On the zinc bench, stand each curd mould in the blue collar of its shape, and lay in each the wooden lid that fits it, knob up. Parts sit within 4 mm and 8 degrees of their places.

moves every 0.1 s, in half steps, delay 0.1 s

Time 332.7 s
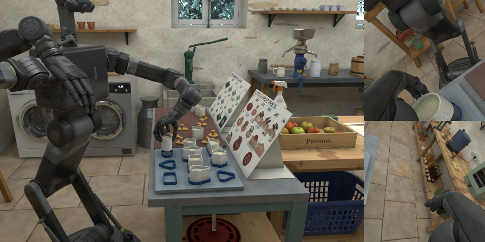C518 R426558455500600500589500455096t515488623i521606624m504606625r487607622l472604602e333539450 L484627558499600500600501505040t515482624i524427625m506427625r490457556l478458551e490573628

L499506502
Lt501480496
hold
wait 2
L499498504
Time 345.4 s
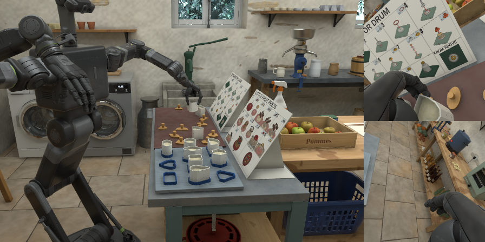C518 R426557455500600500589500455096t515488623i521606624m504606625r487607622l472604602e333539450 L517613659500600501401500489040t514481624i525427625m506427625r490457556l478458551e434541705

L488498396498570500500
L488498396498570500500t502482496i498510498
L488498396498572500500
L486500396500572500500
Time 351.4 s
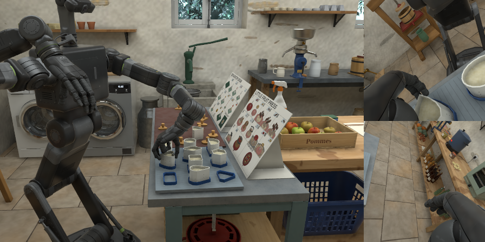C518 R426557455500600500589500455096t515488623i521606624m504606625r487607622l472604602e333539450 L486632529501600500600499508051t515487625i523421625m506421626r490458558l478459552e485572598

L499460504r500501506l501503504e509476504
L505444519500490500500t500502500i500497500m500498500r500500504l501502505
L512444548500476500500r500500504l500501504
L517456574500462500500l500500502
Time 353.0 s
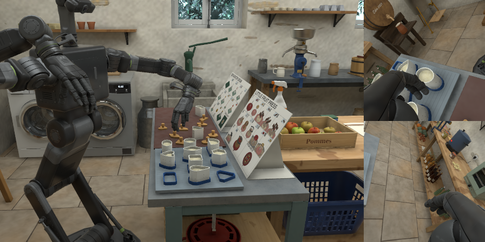C518 R426557455500600500589500455096t515488623i521606624m504606625r487607622l472604602e333539450 L500619586500600501539499592056t515489625i524418625m506418625r490460566l478461559e477562674

L520498588500452500500
L520500588500452500500
L522500587500452500500
L522498585500452500500
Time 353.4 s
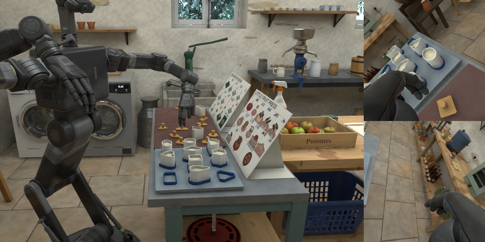C518 R426557455500600500589500455096t515488623i521606624m504606625r487607622l472604602e333539450 L504619604500600500505500600056t515489625i524418625m506418625r490460566l478461559e464556689

L522498585500452500500
L522500587500452500500
L522500587500452500500
L522498587500452500500
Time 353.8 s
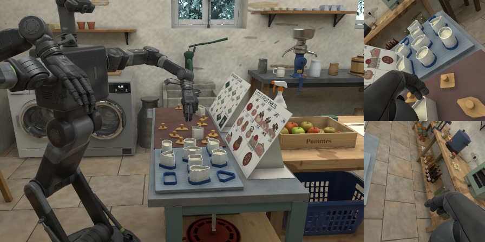C518 R426557455500600500589500455096t515488623i521606624m504606625r487607622l472604602e333539450 L508619622500600500472500596056t515489625i524418625m506418625r490460566l478461559e452548698

L522498587500452500500
L522500587500452500500
L522500587500452500500e457478517
L522500585502452500500
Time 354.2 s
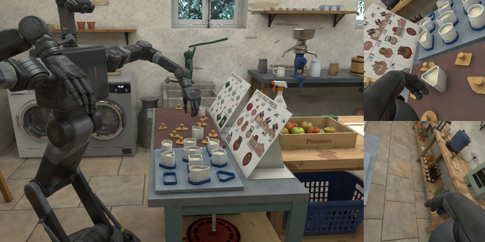C518 R426557455500600500589500455096t515488623i521606624m504606625r487607622l472604602e333539450 L513619642500600499438500578056t515489625i524418625m506418625r490460566l478461559e442542702

L522498585502452500500
L522500585500452500500
L522500585500452500500
L522500585502452500500
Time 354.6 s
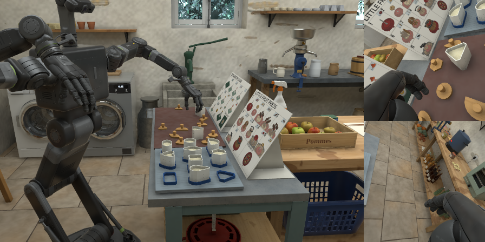C518 R426557455500600500589500455096t515488623i521606624m504606625r487607622l472604602e333539450 L517619657500600499417500556056t515489625i524418625m506418625r490460566l478461559e435538704

L523498585502452500500
L523498585500452500500
L522498587500452500500e486496503
L522498587502452500500e492498502
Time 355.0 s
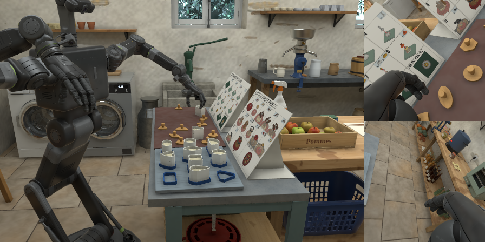C518 R426557455500600500589500455096t515488623i521606624m504606625r487607622l472604602e333539450 L521619675500600499403500525056t515489625i524418625m506418625r490460566l478461559e433535704

L523498583502452500500
L522500585500450500500
L523500583500452500500
L523502583502454500500
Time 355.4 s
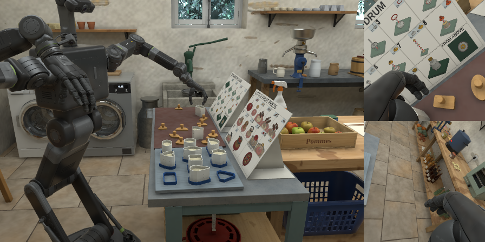C518 R426557456500600500589500455096t515488623i521606624m504606625r487607622l472604602e333539450 L526619693500600499400500491056t515489625i524418625m506418625r490460566l478461559e433535704

L522502577502454500500
L518504572502458500500
L515506560502466500500
L513514542500476500500
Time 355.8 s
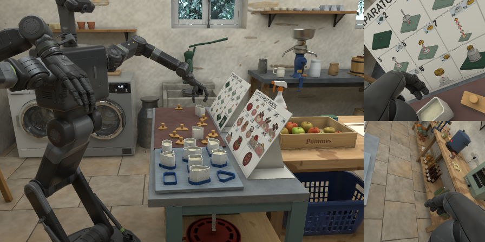C518 R426557456500600500589500455096t515488623i521606624m504606625r487607622l472604602e333539450 L529620708500600500407500463056t515489625i524418625m506418625r490460566l478461559e436537704

L508524523500486500500
L504524509
L502512501502498500500
hold
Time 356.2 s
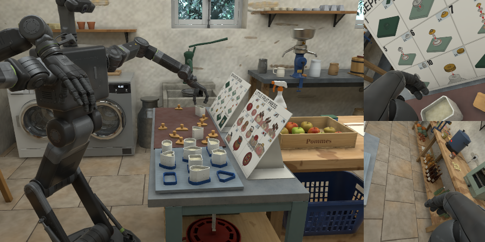C518 R426557456500600500589500455096t515488623i521606624m504606625r487607622l472604602e333539450 L530624712500600500410500456056t515489625i524418625m506418625r490460566l478461559e439539703

L499498496
hold
L500500498
L501506496
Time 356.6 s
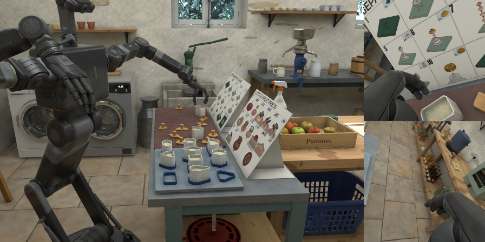C518 R426557456500600500589500455096t515488623i521606624m504606625r487607622l472604602e333539450 L530624712501600500410500456056t515489625i524418625m506418625r490460566l478461559e439539703

L500514492
L502524491
L502530493t500498500i500503500m500503500
L501530496t500492500i500508500m500509500
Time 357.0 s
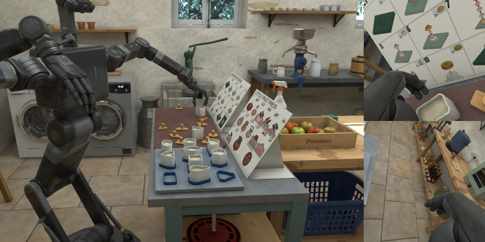C518 R426557456500600500589500455096t515488623i521606624m504606625r487607622l472604602e333539450 L530630710500600500410500456053t515488625i524419625m506420626r490460566l478461559e441540702

L500528498t500488500i500512500m500512500
L501522498t500489500i500512500m500512500
L500514498t500489500i500513500m500500499
L500506498t500497499i500501499m500502499
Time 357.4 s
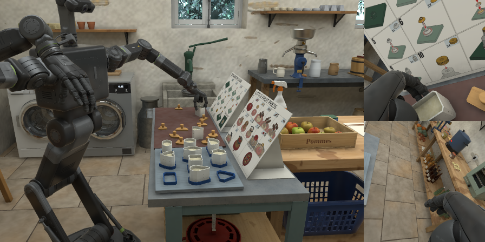C518 R426557455500600500589500455096t515488623i521606624m504606625r487607622l472604602e333539450 L530633711501600500410501456036t515480625i524429626m506429626r490460566l478461559e443542702

Lt501489497i499503498m500505498r500500498l501499499
Lt501483495i498507497m500509497r500500497l501499497
Lt502482495i498509498m500509497
Lt502482496i499510499m500510498r500500497l500500497
L500502498i499510498r500500497
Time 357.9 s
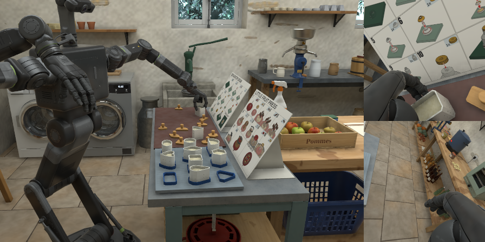C518 R426557455500600500589500455096t515488623i521606624m504606625r487607622l472604602e333539450 L530634710501600500410501456035t515479624i524429625m506429625r490460563l479460556e443542702

Ll500500498
L500500498i499509498r500500497l501499498
L500490498
L500478498t501481496r500499497l500499498
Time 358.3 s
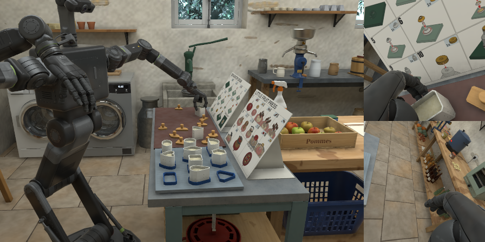C518 R426557455500600500589500455096t515488623i521606624m504606625r487607622l472604602e333539450 L530634710501600500410501456035t515479624i524429625m507430625r490460559l479460554e442542702

L501456498
L501438498
L501428498r499499499l500499499e473486509
L500428498
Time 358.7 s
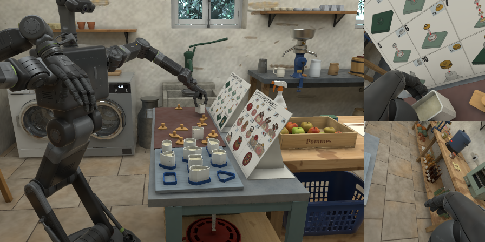C518 R426557456500600500589500455096t515488623i521606624m504606625r487607622l472604602e333539450 L530625711500600500410500456035t515479624i524429625m507429626r490459557l479459552e438539703

L500438498
L500452498r500499499l500500499
L501472498
hold
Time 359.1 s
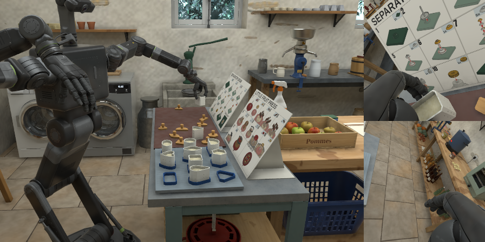C518 R426557456500600500589500455096t515488623i521606624m504606625r487607622l472604602e333539450 L530614711501600500410501456035t515479624i524429625m507429626r490458556l478458551e435536704

hold
hold
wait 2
L500498494
hold
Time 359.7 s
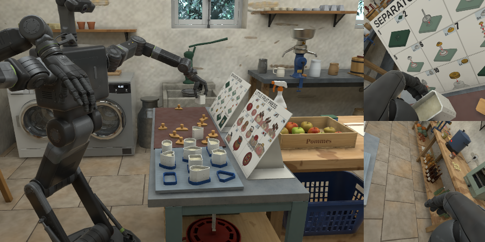C518 R426557456500600500589500455096t515488623i521606624m504606625r487607622l472604602e333539450 L530613710500600500410500456035t515479624i524429625m507429626r490458556l478458551e435536704

hold
L501496496
hold
hold
B501498500
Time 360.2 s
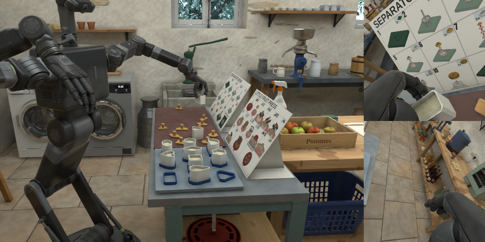C518 R426557456500600500589500455096t515488623i521606624m504606625r487607622l472604602e333539450 L530613710500600500410500456035t515479624i524429625m507429626r490458556l478458551e435536704

B506491500
B513479500
B521467500
B527457499
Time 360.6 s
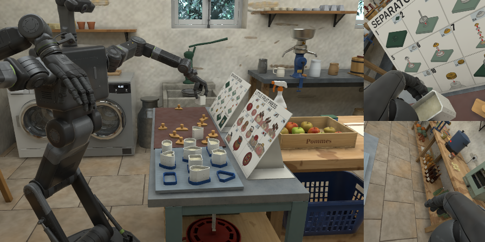C518 R427556451500600499589500455096t515488623i521606624m504606625r487607622l472604602e334539441 L531614705500600499410500456035t515479624i524429625m507429626r490458556l478458551e436536695

B531450499
B533447499
B533449500
B530453500
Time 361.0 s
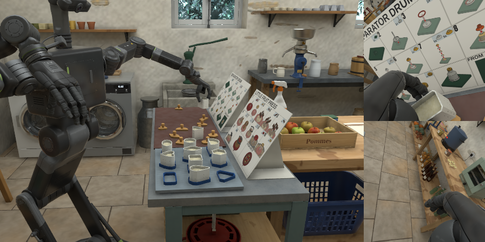C518 R428558423500600500589500454096t515488623i521606624m504606625r487607622l472604602e336539416 L534613677501600500410501457035t515479624i524429625m507429626r490458556l478458551e438536670

B525461500
B518471499
B510484500
hold
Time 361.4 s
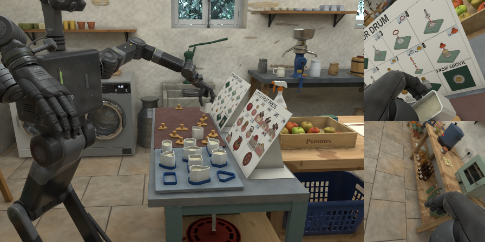C518 R430558405500600500589500454096t515488623i521606624m504606625r487607622l472604602e338539401 L536613659500600501410501457035t515479624i524429625m507429626r490458556l478458551e440537655

hold
hold
L500498500
hold
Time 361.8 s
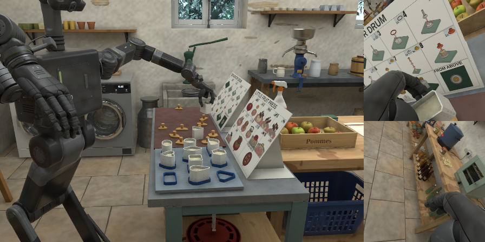C518 R430557407500600499589500455096t515488623i521606624m504606625r487607622l472604602e338539401 L535614661500600500410500457035t515479624i524429625m507429626r490458556l478458551e440536655

hold
L497494480500508500500
L493496471500518500500
L486498454500530500500t502482496m499510496r500499500
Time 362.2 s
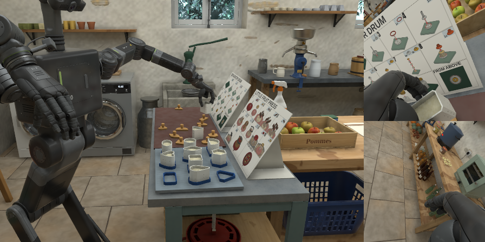C518 R430557406500600500589500455096t515488623i521606624m504606625r487607622l472604602e338539401 L535613658500600500408500460035t515479624i524429625m507429626r490458556l478458551e439536655

L483496442500538500500
L480496431500542500500
L478494423500546500500
L478496421500548500500
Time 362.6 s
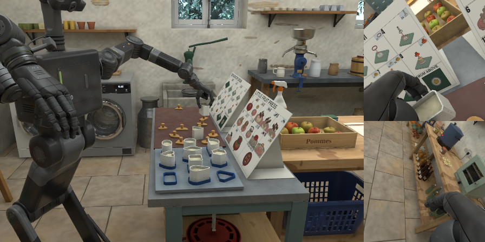C518 R430557406500600500589500455096t515488623i521606624m504606625r487607622l472604602e338539401 L531613647500600500401500486035t516479624i524429625m506430625r490457556l478458551e435534655

L478496421500548500500
L480498422500546500500
L480498422500546500500
L480498422500548500500
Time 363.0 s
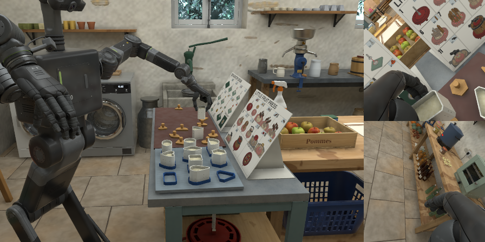C518 R430557406500600500589500455096t515488623i521606624m504606625r487607622l472604602e338539401 L526613629501600500403501523035t516479624i524429625m506430625r490457556l478458551e434533655

L478498423500548500500
L478498423500548500500
L478498423500548500500
L478498423500548500500
